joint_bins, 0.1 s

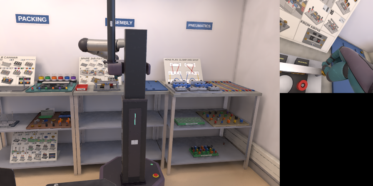R joints -76 90 -67 117 125 37 -39, 502 98 83, 1 0 -100, 95 -32 1, 0, tips 26 55 113, 17 57 124, 6 45 63, -10 43 56, -22 42 51. Torso joints 837. Base. Camera -1489 188 472, 96 -15 -25, -15 -99 3

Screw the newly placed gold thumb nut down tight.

128 126 129 127 123 125 133 0 127 128 129 128 126 127 128 128 128 128 128 128 128 128 128 128 128 128 128
